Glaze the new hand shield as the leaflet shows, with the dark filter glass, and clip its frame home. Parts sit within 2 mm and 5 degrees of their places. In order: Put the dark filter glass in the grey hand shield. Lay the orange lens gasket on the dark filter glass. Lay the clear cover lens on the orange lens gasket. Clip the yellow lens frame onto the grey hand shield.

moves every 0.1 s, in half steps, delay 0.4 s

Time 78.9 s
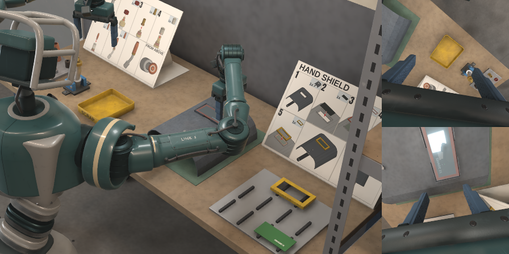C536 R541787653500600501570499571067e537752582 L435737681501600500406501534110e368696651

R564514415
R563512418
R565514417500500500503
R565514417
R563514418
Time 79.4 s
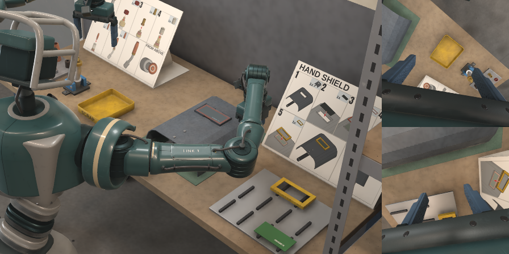C536 R558791630500600500570500571070e541753560 L435737681501600500406501534110e368696651

R564514415
R563516418
R555530429
R542546444500500500503
R524550468
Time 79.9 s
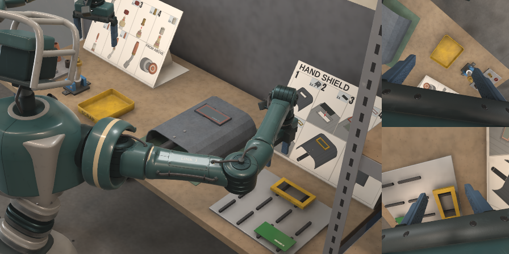C536 R575794608500600500570500571073e540752543 L435737681501600500406501534110e368696651

R512544487
R504528497
hold
hold
hold
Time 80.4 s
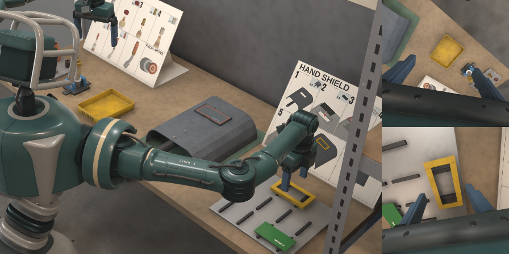C536 R586804593499600500570500571076e538751535 L435737681501600500406501534110e368696651

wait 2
R500514500
R500528500500498500500
R500532500
R500524500
R500514500
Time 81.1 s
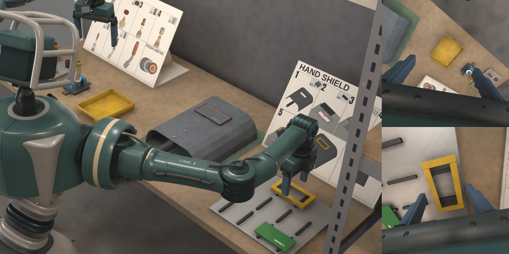C536 R586807593500600500570500571076e538751535 L435737681501600500406501534110e368696651

hold
hold
R498500500500500500493
hold
hold
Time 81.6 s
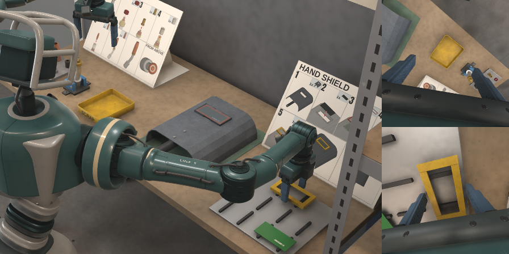C536 R586813593500600500570500572076e538751535 L435737681501600500406501534110e368696651

hold
R502500500500500500489
hold
hold
hold
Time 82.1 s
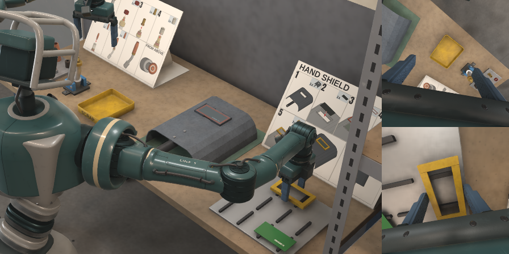C536 R586813593500600500570500572069e538751535 L435737681501600500406501534110e368696651

R498500500500500500490
hold
hold
hold
R500474500
R498446502
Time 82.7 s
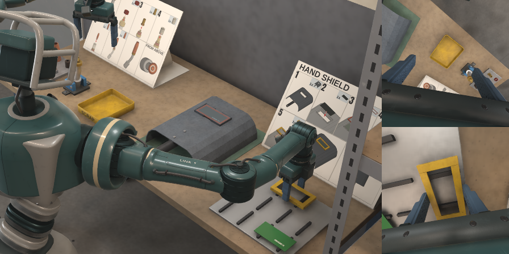C536 R586813593500600500570500572063e538751535 L435737681501600500406501534110e368696651

R490422512
R477414527498500500500
R459428551
R445452572498500500500
R438474584496500501500
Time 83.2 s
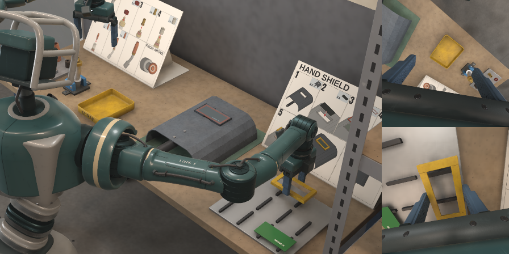C536 R586805593500600500570500572063e538751535 L435737681501600500406500534110e368696651

R434486587e510504559
R433488589498500502500e509500562
R434488587498500502500
R433488589498500500500
R434490587498500500500
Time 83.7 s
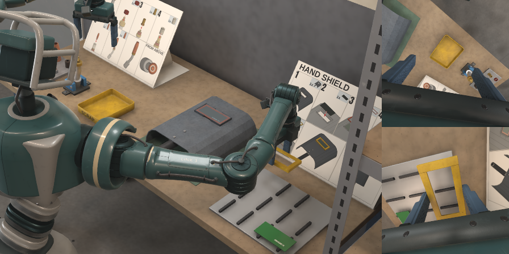C536 R573791610499600498570502572063e540752544 L435737681500600500406500534110e368696651

R434490587498500500500
R434488587498500500500
R433490589498500500500e483488587
R433490589498500500500e479476586
R434488587498500502500e470468584 Le498498500
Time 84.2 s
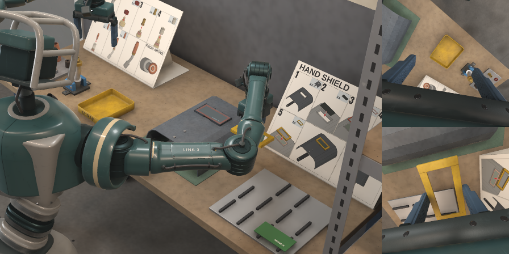C536 R555788634499600496570504572063e541753562 L435737681501600500406500534110e368696651

R436490585498500502500e464476585
R441504580498500500500e461490577
R449520568e464500565
R468534541
R487540517
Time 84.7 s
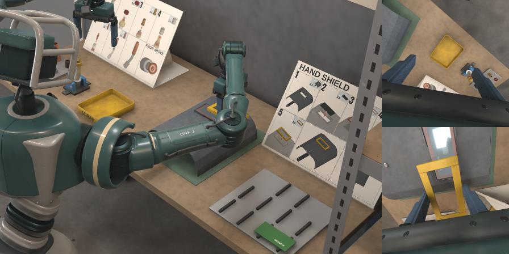C536 R537785657498600494570506571063e535748585 L435737681501600500406500534110e368696651

R497530505
hold
R500500500
hold
hold
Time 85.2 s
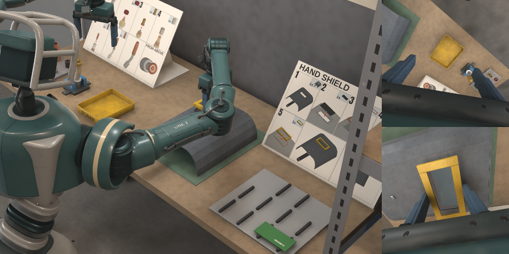C536 R528792669498600493570507571063e528749599 L435737681501600500406500534110e368696650

R500506500
R500512500
R501512494498500500500
R500506490500500500500
R500504492504500499500
R499506496508500498500
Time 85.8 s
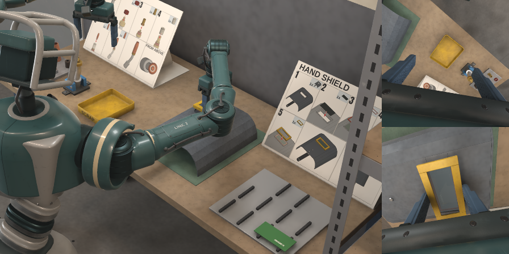C536 R528793669498600493570507571063e528750599 L435737681501600500406501534110e368696650

R500508498508500498500
R500508500507500496500
R500506500
hold
R500500500
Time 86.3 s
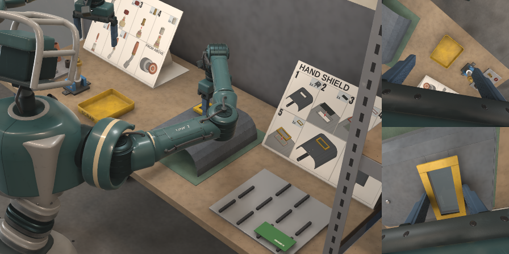C536 R528795668499600497570503571063e530751596 L435737681501600500406501534110e368696650

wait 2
R500508500
R500514500
R500520500500500500500
R500528500
R500534500
R500538500
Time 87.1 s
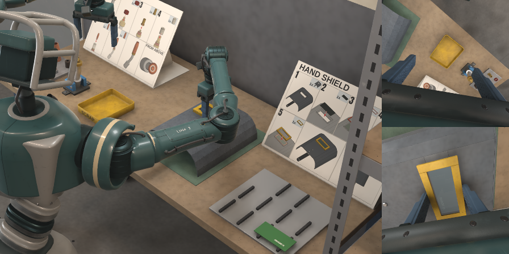C536 R528796668500600500570500571063e531752594 L435737681501600500406501534110e368696650

R500538500
hold
R500528500
R500518500
R500510500
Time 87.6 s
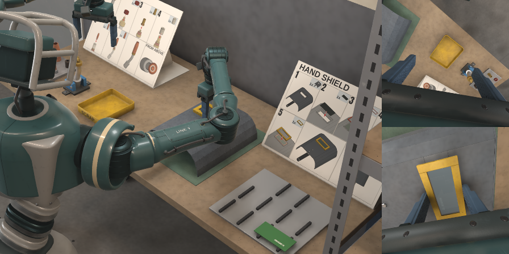C536 R528797668500600500570500571063e531752594 L435737680501600500406501534110e368696651

R500502500
R500496500
R500492500
hold
hold
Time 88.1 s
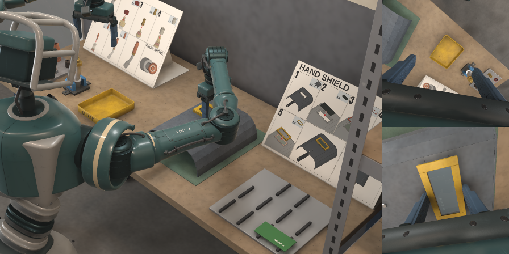C536 R528797668500600500570500571063e531752594 L435737681501600500406501534110e368697650

hold
R500502500
R500506500498500502506
hold
R498502498500500500510
R498502498500500500509
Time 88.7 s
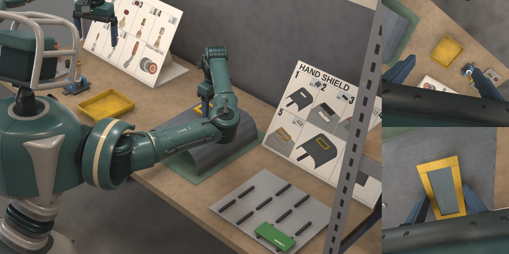C536 R528796668501600500570499571063e531752594 L435737681501600500406500534110e368696650

R500502500498500500506
hold
R500496500
R500480500
R500458498
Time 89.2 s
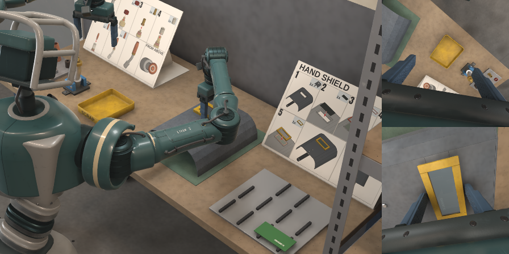C536 R528797668500600501570500571072e531752593 L435737681501600500406501534110e368696650

R495434495
R485420487
R468422474e505460485
R453432461e510450471
R443448450e513454463
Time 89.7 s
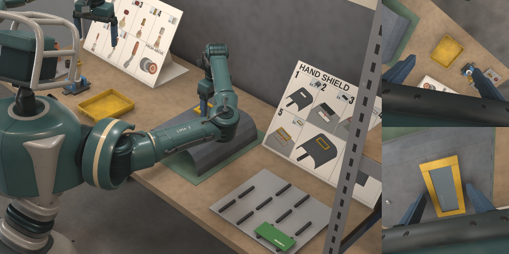C536 R528793668500600500570500571078e531750594 L435737681501600500406500534110e368696650

R441460449e511464465
R451474459e507474474
R465482470e503482485
R483492485
R495498495
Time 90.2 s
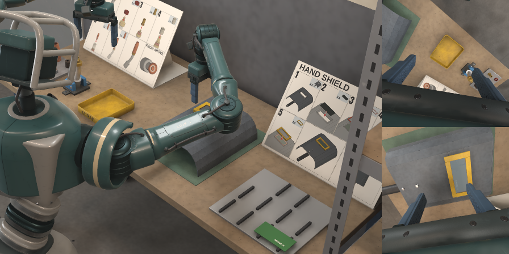C536 R519774661500600500570500571078e533739589 L435737681501600500406501534110e368696651

hold
hold
hold
hold
hold
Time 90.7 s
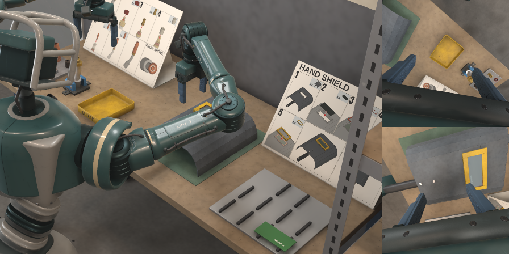C536 R511769654500600500570500571078e534736585 L435737681501600500406501534110e368696651

hold
hold
hold
hold
hold
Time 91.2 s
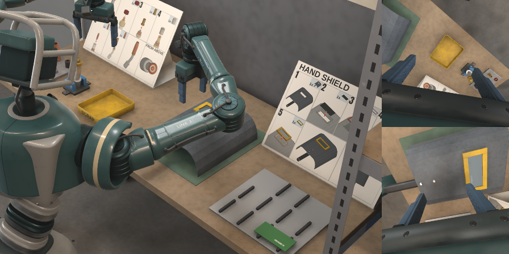C536 R511769654500600500570500571078e534736585 L435737681501600500406501534110e368696651

hold
